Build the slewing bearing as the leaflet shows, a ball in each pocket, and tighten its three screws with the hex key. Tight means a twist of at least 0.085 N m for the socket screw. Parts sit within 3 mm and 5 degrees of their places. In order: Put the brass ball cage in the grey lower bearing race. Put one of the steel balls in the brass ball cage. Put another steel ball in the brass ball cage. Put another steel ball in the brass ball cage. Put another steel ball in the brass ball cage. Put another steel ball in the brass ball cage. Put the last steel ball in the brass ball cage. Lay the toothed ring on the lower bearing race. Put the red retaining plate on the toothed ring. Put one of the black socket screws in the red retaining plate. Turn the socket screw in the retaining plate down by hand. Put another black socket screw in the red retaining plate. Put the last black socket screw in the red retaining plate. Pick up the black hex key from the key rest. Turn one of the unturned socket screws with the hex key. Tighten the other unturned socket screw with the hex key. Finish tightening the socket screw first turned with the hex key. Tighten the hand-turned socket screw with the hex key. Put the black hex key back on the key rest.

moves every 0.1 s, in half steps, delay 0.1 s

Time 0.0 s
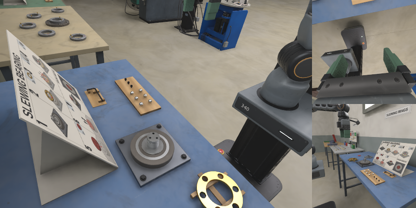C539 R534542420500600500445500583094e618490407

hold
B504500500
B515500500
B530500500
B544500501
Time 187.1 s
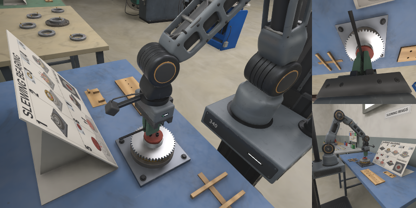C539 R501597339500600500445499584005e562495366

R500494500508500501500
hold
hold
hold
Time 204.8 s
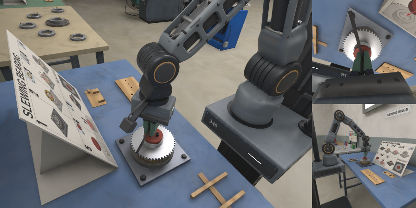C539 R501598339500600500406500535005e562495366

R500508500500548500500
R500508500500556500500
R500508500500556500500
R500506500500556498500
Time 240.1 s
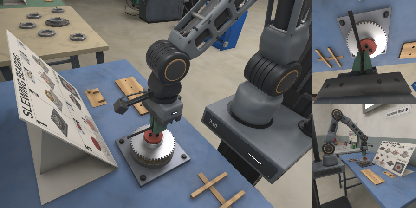C539 R505596339500600500445500583005e566494367

hold
R500504500
R500506500
hold
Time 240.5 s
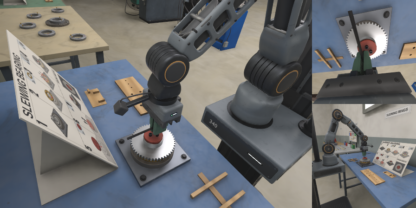C539 R505597339500600500445500583005e565494367

R500500500
hold
hold
hold
hold
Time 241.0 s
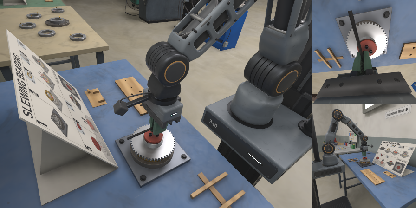C539 R505597339500600500445500583005e565494367

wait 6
R500502500
R500504500
hold
R500504500500504500500
R500504500500510500500
R500504500500514500500
R500504500500516500500
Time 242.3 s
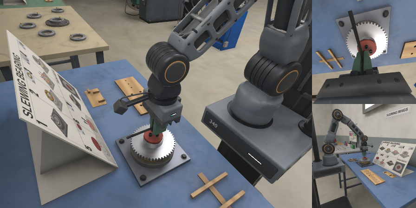C539 R505597339500600500448500586005e565494367

R500504500500518500500
R500504500500518500500
R500504500500518500500
R500504500500516500500
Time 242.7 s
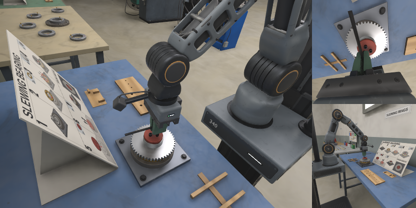C539 R505597339500600500459500591005e565494367

R500504500500516500500
R500502500500518500500
R500504500500518500500
R500504500500518500500
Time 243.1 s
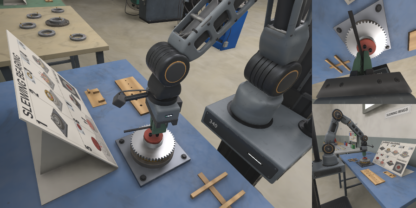C539 R505597339500600500471500596005e565494367

R500504500500516500500
R500502500500516500500
R500504500500518500500
R500504500500518500500
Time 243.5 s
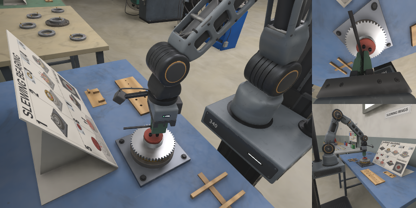C539 R505597339499600500482500598005e566494367

R500504500500518500500
R500504500500516500500
R500502500500516500500
R500504500500518500500
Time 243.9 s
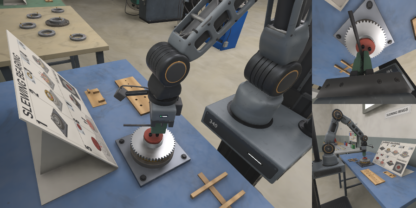C539 R505597339499600500495500600005e566494367

R500504500500518500500
R500504500500518500500
R500502500500516500500
R500504500500516500500
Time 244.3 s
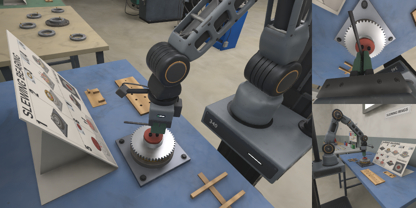C539 R505597339499600500507500600005e566494367

R500504500500518500500
R500504500500518500500
R500502500500516500500
R500504500500516500500
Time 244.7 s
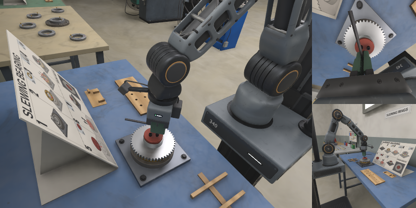C539 R505597339499600500519500598005e566494367

R500504500500518500500
R500504500500518500500
R500504500500518500500
R500502500500516500500
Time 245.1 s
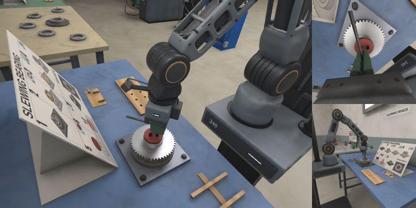C539 R505597339499600500531500595005e566494367

R500504500500516500500
R500504500500518500500
R500504500500518500500
R500502500500516500500
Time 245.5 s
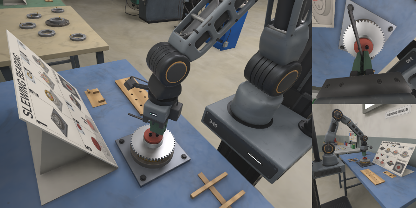C539 R505597339499600501543500590005e566494367

R500504500500516500500
R500504500500518500500
R500504500500518500500
R500502500500516500500
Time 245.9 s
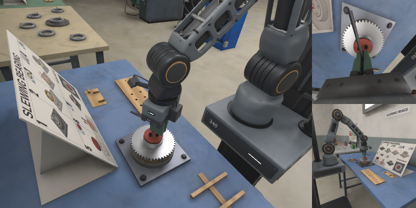C539 R505597339499600501553500585005e566494367

R500504500500516500500
R500504500500518500500
R500502500500518500500
R500504500500516500500
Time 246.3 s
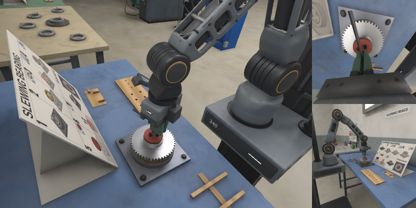C539 R505597339499600501563500578005e566494367

R500504500500516500500
R500504500500518500500
R500502500500518498500
R500504500500516500500
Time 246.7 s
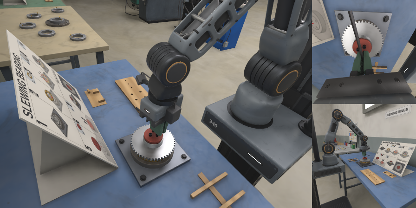C539 R505597339499600501572500569005e566494367

R500504500500516500500
R500504500500518500500
R500502500500518500500
R500504500500516500500
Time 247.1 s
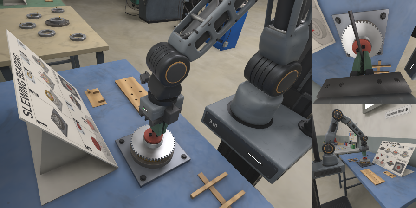C539 R505597339499600501580500560005e565494367

R500504500500516500500
R500504500500518500500
R500502500500518500500
R500504500500516500500
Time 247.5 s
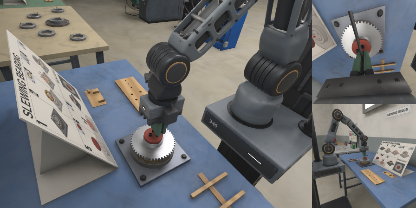C539 R506597339499600501587500550005e566494367

R500504500498516500500
R500502500500516500500
R500504500500518500500
R500504500500518500500
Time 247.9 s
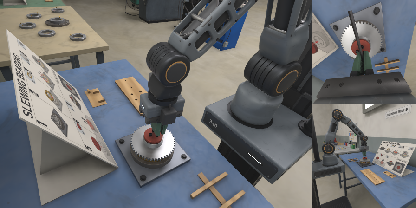C539 R506597339499600501592501539005e566494367

R500502500500516500500
R500504500500516500500
R500504500500516500500
R500502500500518500500
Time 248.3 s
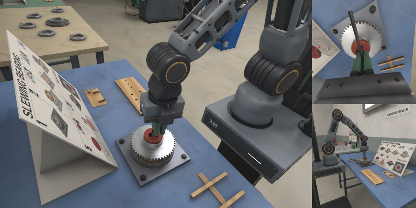C539 R506597339499600501596501528005e566494367

R500504500500518500500
R500504500500516500500
R500502500500516500500
R500500500500518500500
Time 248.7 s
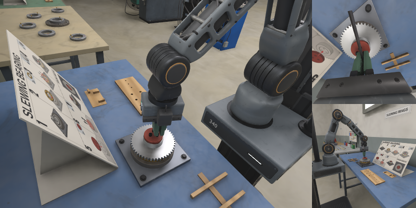C539 R506597339499600501599501516005e565494367

R500500500500494500500
hold
hold
hold
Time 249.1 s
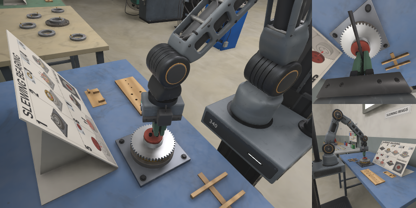C539 R506598339499600501599501517005e565494367

hold
hold
R500502500
R500504500
R500506500
hold
hold
hold
R500504500
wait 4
R500506500
hold
hold
R500508500
R500508500500508500500
R500508500500522500500
R500508500500534500500
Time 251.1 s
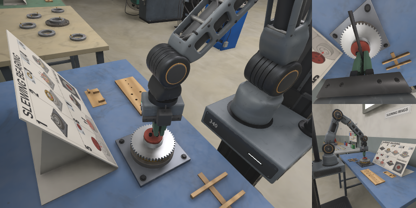C539 R506598339499600501599501513005e565494367

R500508500500540500500
R500508500500540500500
R500508500500538500500
R500508500500538500500
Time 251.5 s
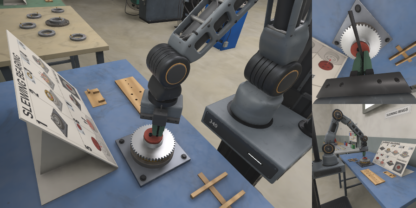C539 R506598339499600501599501486005e565494367

R500506500500540500500
R502502502500530500500
R502498502500510500500
R502498502500496500500
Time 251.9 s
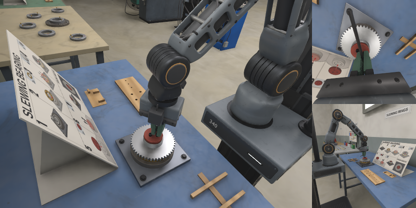C539 R506598339499600501593501464005e565494367

R502498502500492500500
R500498500500492498500
R500496500
R500494500
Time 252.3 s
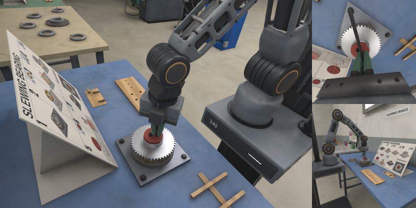C539 R506597339499600500595501469005e566494367

R500492500
hold
hold
hold
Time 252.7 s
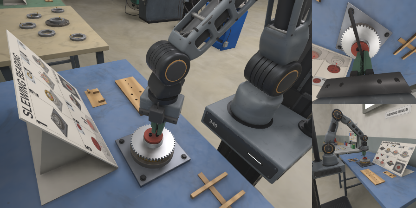C539 R506596339500600501595501469005e566494367

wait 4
R500500500500480500500
R500500500500446500500
R500500500500422500500
R500500500500414500500
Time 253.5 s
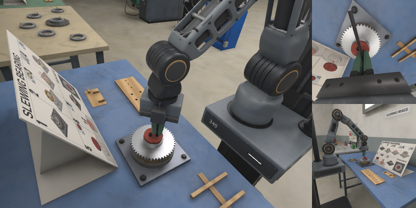C539 R506596339499600500599501486005e566494367

R500500500500412500500
R500498500500412500500
R500498500500412500500
R500500500500412500500
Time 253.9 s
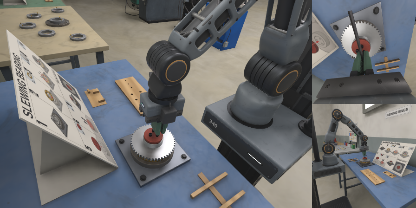C539 R506596339499600500588501547005e566494367

R500500500500412500500
R500500500502412500500
R500500500502412500500
R500500500500410500500
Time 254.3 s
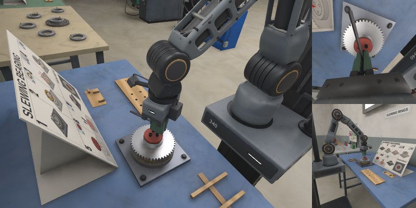C539 R506596339499600500543501590005e566494367

R500500500500410498500
R500500500500412500500
R500500500500412500500
R500500500500412500500
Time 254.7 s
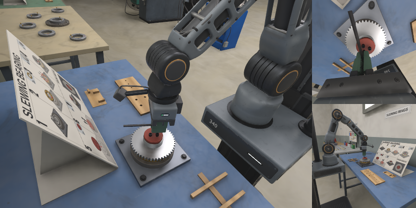C539 R505596339500600500480500598005e566494367

R500498500500412500500
R500500500500412500500
R500500500502412500500
R500500500502412500500
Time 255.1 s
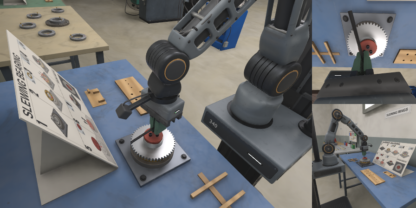C539 R506596339500600499425500566005e566494368

R500500500500430500500
R500500500500464500500
hold
hold
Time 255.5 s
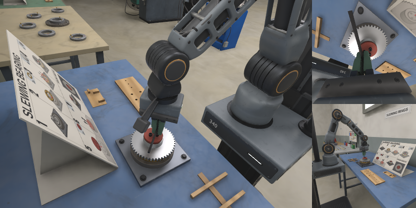C539 R506596339500600500403500525005e566494367

hold
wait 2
R500502500
R500504500
R500506500
